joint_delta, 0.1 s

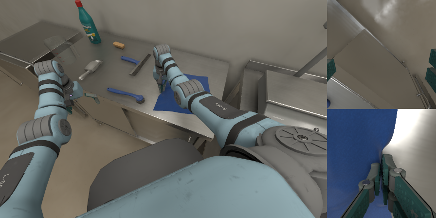R joints 58 -1 41 -1 -99 32, 543 -204 18, 0 0 -100, 51 86 0, 2. L joints 62 0 39 0 -101 0, 552 212 46, 0 0 -100, 0 100 0, 120. Torso joints 405. Camera 84 -26 571, 50 -20 -85, -37 -93 0

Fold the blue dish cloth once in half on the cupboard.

R460518613538454494498 L497499506499496500500
